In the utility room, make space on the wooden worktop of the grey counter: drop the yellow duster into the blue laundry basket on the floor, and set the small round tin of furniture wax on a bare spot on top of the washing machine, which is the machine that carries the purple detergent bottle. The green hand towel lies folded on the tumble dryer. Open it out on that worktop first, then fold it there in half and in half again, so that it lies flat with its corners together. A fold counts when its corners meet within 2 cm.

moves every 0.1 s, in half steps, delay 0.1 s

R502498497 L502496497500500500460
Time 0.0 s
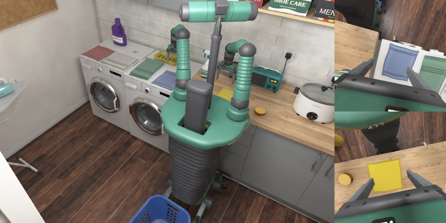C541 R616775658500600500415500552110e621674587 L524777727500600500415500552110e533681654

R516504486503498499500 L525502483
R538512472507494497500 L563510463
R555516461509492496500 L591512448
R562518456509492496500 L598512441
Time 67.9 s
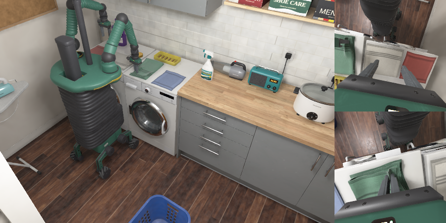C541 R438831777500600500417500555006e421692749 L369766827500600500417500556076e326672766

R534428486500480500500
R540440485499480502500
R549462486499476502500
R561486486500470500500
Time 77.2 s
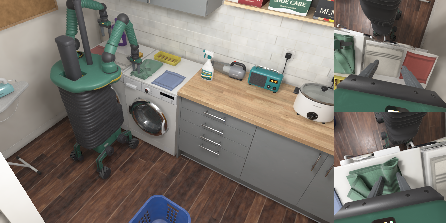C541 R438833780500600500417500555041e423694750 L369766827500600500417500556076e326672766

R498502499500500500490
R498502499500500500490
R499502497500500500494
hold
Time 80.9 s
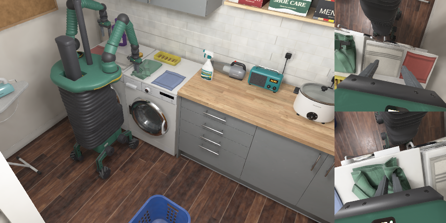C541 R438833780500600500417500556022e423694750 L369766827500600500417500556076e326672766

R501506498
R502506497500500500510
hold
R502506497500500500511
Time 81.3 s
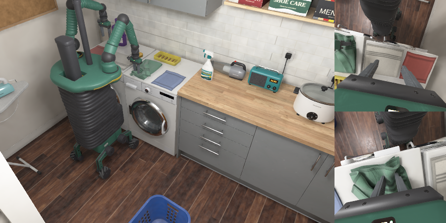C541 R438833780500600500417500556034e423694750 L369766827500600500417500556076e326672766

R503506495
R503504495500500500510
R503504495
R503506495
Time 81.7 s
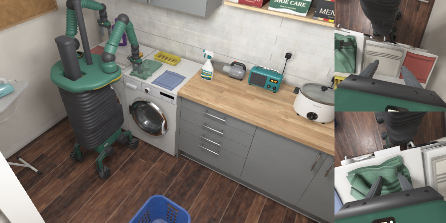C541 R439833779500600500417500556052e423694750 L369767827500600500417500556076e326672766

hold
R503504495
hold
hold
R500498496505500510500
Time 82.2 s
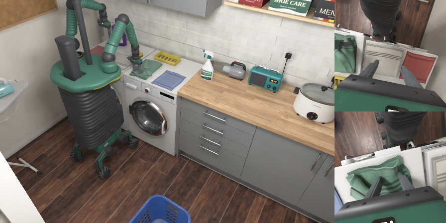C541 R439833779500600500417500556053e424694749 L369767827500600500417500556076e326672766

R499492497510500518490
R505492496510500514500
R509496494506498506490
R507498493502500501490
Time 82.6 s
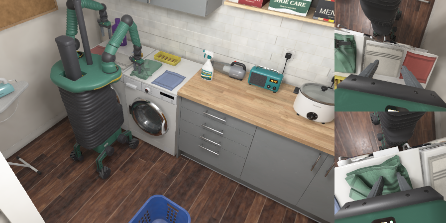C541 R440832779492600506417490555040e431693744 L369767827500600500417500556076e326672766

R507498493500500500490
R507496493500500500490
R509498494500500500490
R509498494500500500490
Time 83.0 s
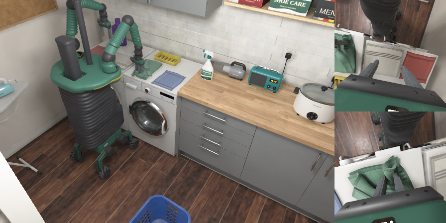C541 R441832778492599506417490555021e433693742 L369766827500600500417500556076e326672766

R510498492500500500490
R508498491500500500491
R507498493500500500491
R503496495500500500492
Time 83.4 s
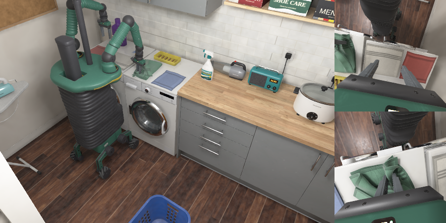C541 R443832776492599506417490555017e434693741 L369766827500600500417500556076e326672766

R501494498
hold
hold
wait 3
R499498497500500500510
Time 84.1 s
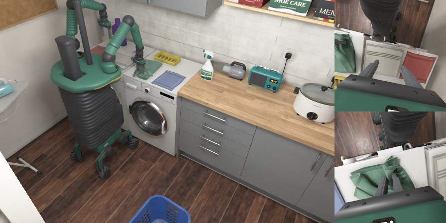C541 R444831776491599506417490555017e434693741 L369766827500600500417500556076e326672766

R499498497500500500508
hold
hold
hold
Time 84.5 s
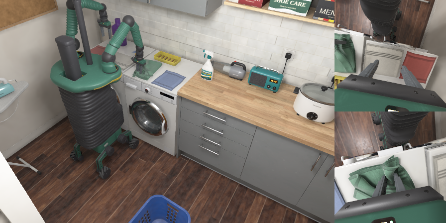C541 R444831776491599505417490555025e434693740 L369766827500600500417500556076e326672766

hold
R498494499
R498486499
R498482499
R498480499
R498484499
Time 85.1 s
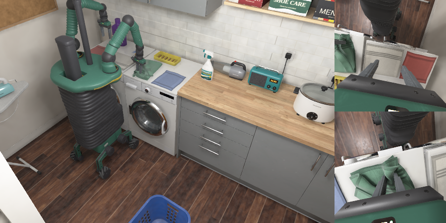C541 R444829776491599506417490555025e433692740 L369767827500600500417500556076e326672766

hold
hold
R499498497500500500490
R499496497500500500490
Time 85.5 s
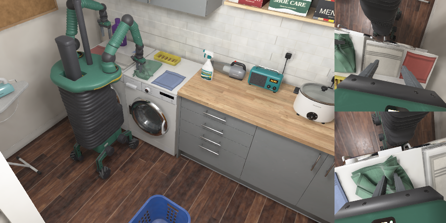C541 R444828776491599506417490555025e433691739 L369766827500600500417500556076e326672766

R498496499500500500490
R498496499500500500491
R498498499500500500491
R500498500500500500492
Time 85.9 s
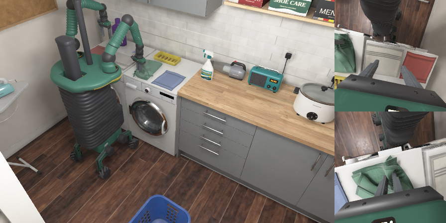C541 R444828776491599505417490555016e433691739 L369766827500600500417500556076e326672766

R498498499500500500492
hold
hold
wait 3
R498510499495500490500
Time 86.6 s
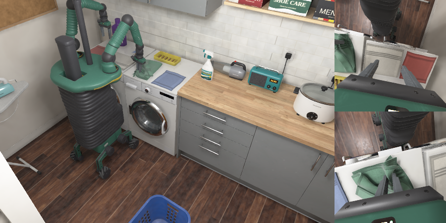C541 R444828776491599505417490555016e433691739 L369767827500600500417500556076e326672766

R498520499488500481500
R496524500484500476500
R496522502486500477510
R497514501491500485500
